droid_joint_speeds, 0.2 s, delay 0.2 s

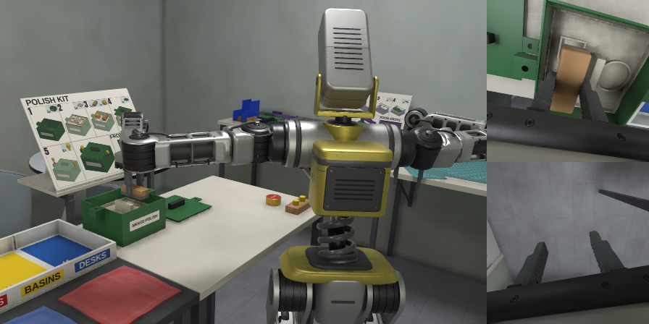R joints 120 84 -110 141 -80 94 -98, 271 -287 163, 0 0 -100, 42 91 0, 60. L joints 98 112 -94 101 -92 94 -136, 238 578 126, 0 0 -100, -81 59 0, 33. Torso joints 425. Base. Camera -1132 303 610, 96 -4 -27, -3 -100 4

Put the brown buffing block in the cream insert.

[0.00, 0.01, 0.00, 0.00, -0.01, 0.00, 0.00, 0.46, 0.10, 0.01, -0.22, -0.01, -0.06, -0.11, -0.01, 0.82, 0.002, 0.000, 0.000, 0.00]
